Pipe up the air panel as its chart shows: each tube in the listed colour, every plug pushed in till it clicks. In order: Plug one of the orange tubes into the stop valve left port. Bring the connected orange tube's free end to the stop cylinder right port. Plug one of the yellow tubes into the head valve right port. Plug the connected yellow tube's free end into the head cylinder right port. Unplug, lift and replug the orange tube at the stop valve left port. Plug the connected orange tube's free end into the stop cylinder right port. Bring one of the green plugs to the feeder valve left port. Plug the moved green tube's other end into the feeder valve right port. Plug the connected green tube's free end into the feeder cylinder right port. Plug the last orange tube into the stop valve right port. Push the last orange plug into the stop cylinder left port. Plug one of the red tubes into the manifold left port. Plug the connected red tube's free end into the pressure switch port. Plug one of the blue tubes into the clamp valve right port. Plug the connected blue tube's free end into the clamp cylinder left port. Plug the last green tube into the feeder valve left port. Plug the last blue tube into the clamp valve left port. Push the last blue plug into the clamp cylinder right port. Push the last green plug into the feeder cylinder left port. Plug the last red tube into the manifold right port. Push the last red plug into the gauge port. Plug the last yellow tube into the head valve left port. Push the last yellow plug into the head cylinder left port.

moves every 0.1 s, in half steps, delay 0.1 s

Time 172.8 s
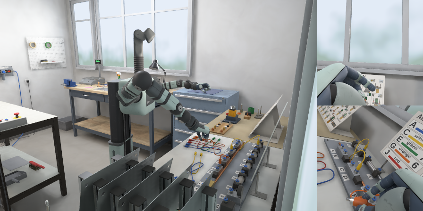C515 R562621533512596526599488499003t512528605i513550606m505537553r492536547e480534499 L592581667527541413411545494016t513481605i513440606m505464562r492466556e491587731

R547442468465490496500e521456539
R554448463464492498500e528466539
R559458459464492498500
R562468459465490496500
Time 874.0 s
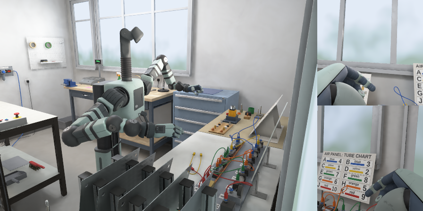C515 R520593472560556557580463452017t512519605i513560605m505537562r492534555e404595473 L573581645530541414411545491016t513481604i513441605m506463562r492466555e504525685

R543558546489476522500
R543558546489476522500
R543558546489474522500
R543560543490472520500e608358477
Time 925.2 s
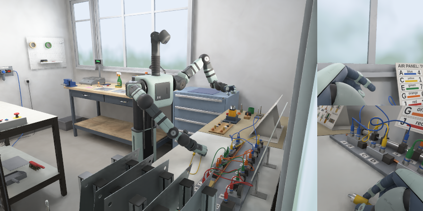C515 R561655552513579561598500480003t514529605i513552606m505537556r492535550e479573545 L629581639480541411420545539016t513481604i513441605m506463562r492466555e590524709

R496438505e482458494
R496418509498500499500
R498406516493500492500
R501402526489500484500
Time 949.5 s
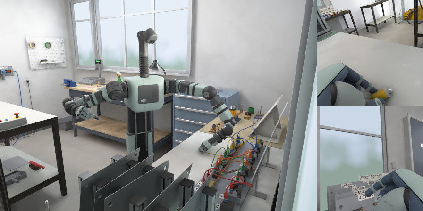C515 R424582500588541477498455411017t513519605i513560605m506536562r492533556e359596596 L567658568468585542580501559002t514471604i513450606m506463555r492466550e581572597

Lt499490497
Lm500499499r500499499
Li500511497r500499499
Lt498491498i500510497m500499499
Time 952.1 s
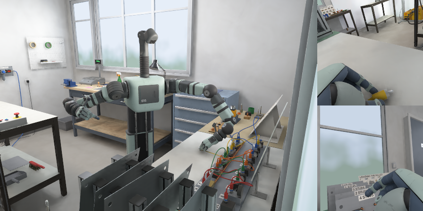C515 R424582500588541477498455411017t513519605i513560605m506536562r492533556e359596596 L568656568468585543580500560003t512472605i513449606m506463556r492465550e580569596

L507442498
L511424498
L518410503498500496500
L522406507495498494500e497414523
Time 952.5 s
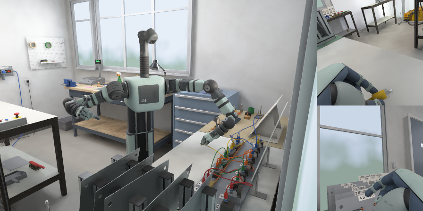C515 R424582500588541477498455411017t513519605i513560605m506536562r492533556e359596596 L569644567468585542580500560003t513471605i513449606m506463557r492465550e581560597

L523408510489494484500e481396521
L528416516485490476500t502492498i501507498m500500499
L530420520482488471500t502493498i501506498
L533422523480488470500t502492498i501507498
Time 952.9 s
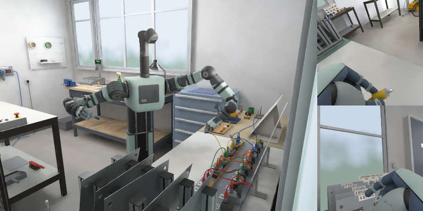C515 R424582500588541477498455411017t513519605i513560605m506536562r492533556e359596596 L575624569477591534577496564003t513471605i513449606m506463557r492465550e576537601

L535422524480488470500i501508498r500500499
L535426524481488473500t501491497i501509497m500500498r500499498
L531434521484488475500t501490497i501510497
L527446518486490479500t501491497i501509497r500499498
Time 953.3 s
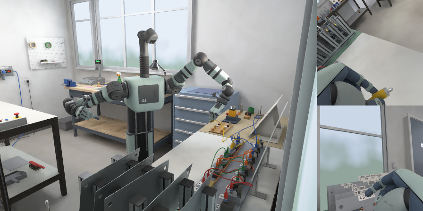C515 R424582500588541477498455411017t513519605i513560605m506536562r492533556e359596596 L583606574497599517568490573002t514471605i513449606m506463555r492465549e561515609

L516468509491496488500t501492497i501508498m500499499
Lt500495499i501505499r499500500
Lm499500501r500501501
Lm499501502r500501502
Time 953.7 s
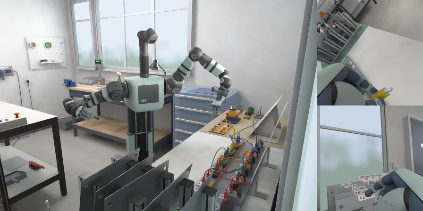C515 R424582500588541477498455411017t513519605i513560605m506536562r492533556e359595596 L586600575504599511565489575003t514471605i513449606m506462554r491464548e558512611

hold
hold
hold
hold
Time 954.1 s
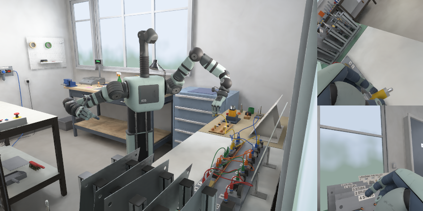C515 R424582500588541477498455411017t513519605i513560605m506536562r492533556e359596596 L586601575504599512565489575003t513471605i513449606m505463556r492465549e558512611

hold
hold
hold
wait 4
L520508520493496490500
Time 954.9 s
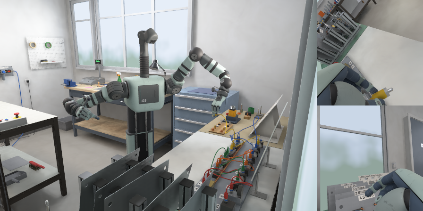C515 R424582500588541477498455411017t513519605i513560605m506536562r492533556e359596596 L586601575504599512565489575003t513471605i513449606m505463556r492465550e558512611

L540516536487492480500
L553522546484490475500
L561526552482488471500
L564528554480488470500
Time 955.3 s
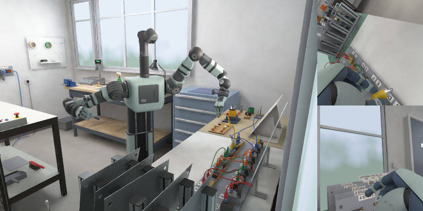C515 R424582500588541477498455411017t513519605i513560605m506536562r492533556e359596596 L595604582518598503558487580003t513471605i513449606m505463556r492465550e558511612

L564528554480488470500
L566528553480488470500
L565530550480488470500
L567532544480488470500
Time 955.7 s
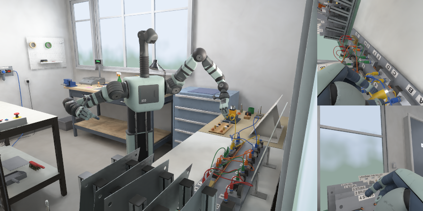C515 R424582500588541477498455411017t513519605i513560605m506536562r492533556e359595596 L612612594543590490546488588003t513471605i513449606m505463556r492465550e567514618

L569534535479488469500
L572538525479488469500
L571542512480488470500t501494498i501507498m500500501r500500501
L571544496480488470500t501492498
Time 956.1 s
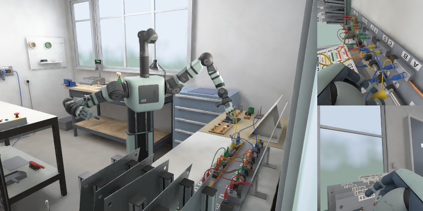C515 R424582500588541477498455411017t513519605i513560605m506536562r492533556e359595596 L627619599561577482537492592003t513471605i513449606m505463556r492465550e578520625

L568544484480488470500t501491497i501509497m500499500r500500499
L565542471481488473500m500499498
L566540460483490477500t501490497i501510497r500499498
L567536445491496486500t502489496i502511496m500500498r500499498
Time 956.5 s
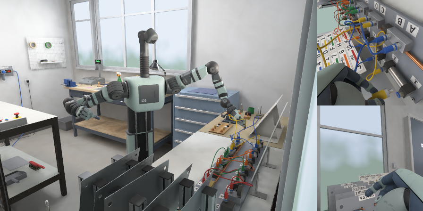C515 R424582500588541477498455411017t513519605i513560605m506536562r492533556e359595596 L644629593578558479527499596002t513471605i513449606m505462555r492465549e592539631

L566532437496500495500m500500498
L555524438
L543516447
L528510463
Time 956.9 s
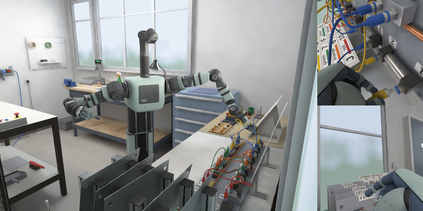C515 R424582500588541477498455411017t513519605i513560605m506536562r492533556e359595596 L657635580580556478527500596002t514471604i514449606m505462553r492464547e595550627

L514504478
L504500491t500492498
Lt499495499i500507498
Lt499496499m500500502r500500501
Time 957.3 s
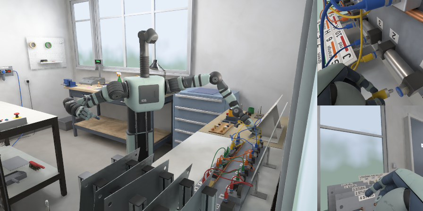C515 R424582500588541477498455411017t513519605i513560605m506536562r492533556e359596596 L660635577580556478527500596003t513471605i514450606m505462553r492464547e595552626

Lr500501502
Lm500501503
Lr500501502
hold
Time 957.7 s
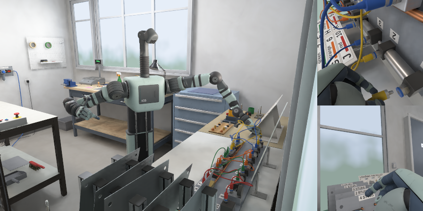C515 R424582500588541477498455411017t513519605i513560605m506536562r492533556e359596596 L659635577580556478527500596003t512472605i513450605m505463556r492465549e595552626

hold
hold
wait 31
L502500501499500504500
L505500504497500510500
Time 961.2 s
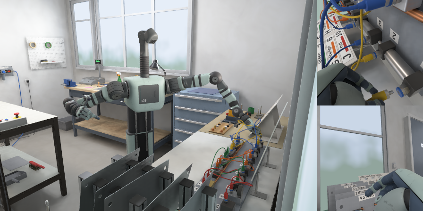C515 R424582500588541477498455411017t513519605i513560605m506536562r492533556e359596596 L659635577580556478527500596003t512472605i513450605m505464556r492465550e595552626

L505502506496500512500
L505502506497500510500
L506500505497500510500
L505500504496500509500
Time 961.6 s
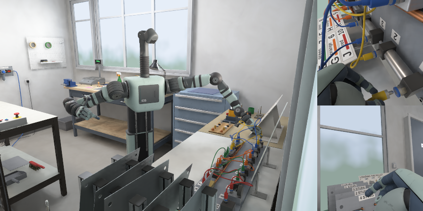C515 R424582500588541477498455411017t513519605i513560605m506536562r492533556e359596596 L661636578575562477527504596003t512472605i513450605m505464556r492465550e595553628

L502504504498500506500
L500504503
L499504502
L499504502
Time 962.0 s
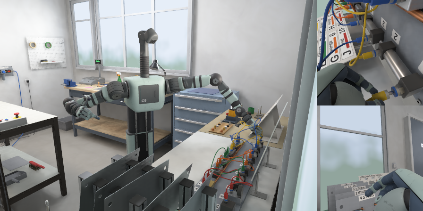C515 R424582500588541477498455411017t513519605i513560605m506536562r492533556e359595596 L661637578572565476526506596003t512472605i513450605m505464556r492465550e596555629

L499504502
Lt502494498
Lt502493498i501507498
Lt502492498i501508498m500499500r500500499
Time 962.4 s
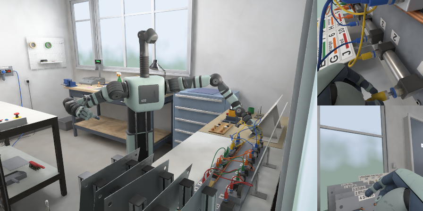C515 R424582500588541477498455411017t513519605i513560605m506536562r492533556e359595596 L661638578572565476526506596003t511472604i513450605m505464556r492465550e596556629

Lt503489496i502512496m500499499r500499499
L499502504t504480493i504520492
L500502507t505472487i506528485m500500499r500499499
Lt505471487i506529485m500500498r500500499
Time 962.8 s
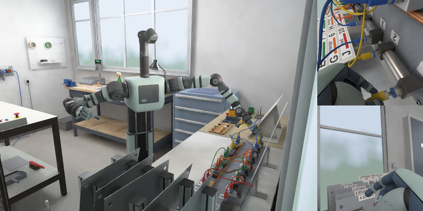C515 R424582500588541477498455411017t513519605i513560605m506536562r492533556e359595596 L661638578572565476527506596002t511471604i513450606m505463555r492464549e596556629

L499502504r500500498
Lt505472486
Li506529484r500499499
hold
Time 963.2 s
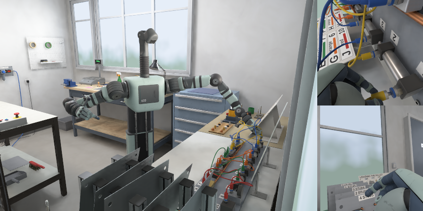C515 R424582500588541477498455411017t513519605i513560605m506536562r492533556e359595596 L661638578572565476527506596001t511470604i513450606m505463554r492464547e596556629

hold
L501506506497500500500
L502508507496498502500
L503512510496498502500
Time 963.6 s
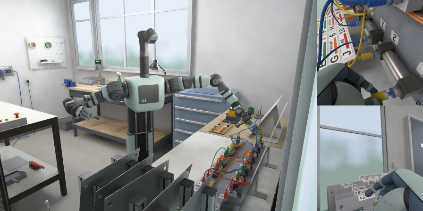C515 R424582500588541477498455411017t513519605i513560605m506536562r492533556e359595596 L661638578572564475527508596001t510469604i513450606m505463553r492464547e596556629

L503514510496500502500
hold
hold
hold
